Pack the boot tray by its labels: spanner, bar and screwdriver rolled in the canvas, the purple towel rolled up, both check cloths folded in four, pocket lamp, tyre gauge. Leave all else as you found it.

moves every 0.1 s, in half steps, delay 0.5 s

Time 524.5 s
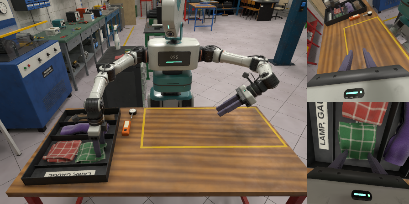C533 R429678418495600500499500600080e433607494 L578642445426567506515509598040e653606511

R501472498
R503458499
R504450499
R504450501
R505458504502500501506
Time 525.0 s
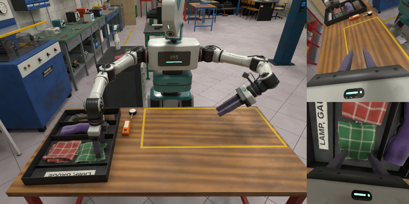C533 R429678418495600500499500600087e433607494 L578642445426567506515509598040e653606511

R508470507501500503500
R513476511501502504513
R519480519499502508500
R527482526501500511508
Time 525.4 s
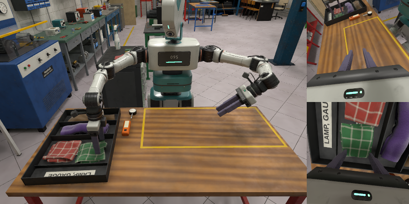C533 R429670418495600499499500600088e433603494 L578642445426567506515509598040e653606511

R533482534502500513500
R535482539501502515507
R537482542501502517500
R539484542501502517507
